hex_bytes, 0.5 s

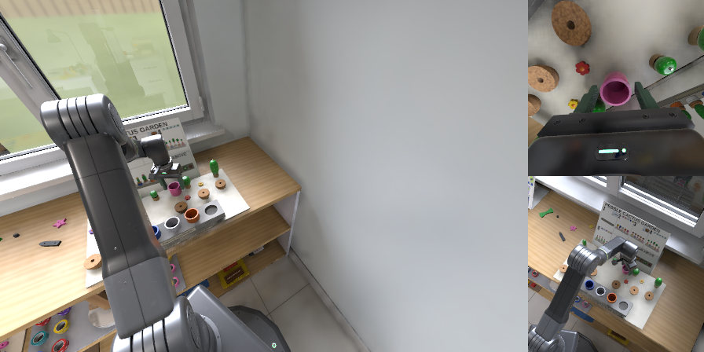R -409 653 621, 0 100 0, -100 0 -3, 67. Base. Camera 702, 0 69 73, 100 0 0

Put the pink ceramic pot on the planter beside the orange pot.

8008038078037EB800A0E800800800
